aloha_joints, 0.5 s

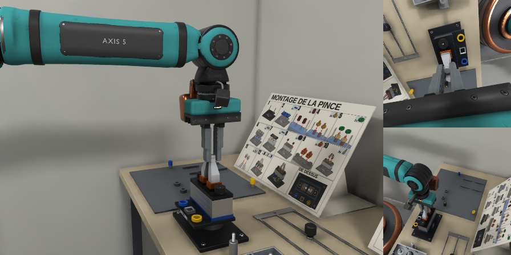R joints 13 -4 96 0 88 -93, 600 -128 175, 0 0 -100, -98 17 0, 13. Camera 221 -653 364, 52 83 -19, 85 -53 -1
[0.234, -0.073, 1.682, 0.004, 1.528, -1.630, 0.11]

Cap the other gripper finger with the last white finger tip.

[0.235, -0.072, 1.676, 0.003, 1.535, -1.630, 0.00]
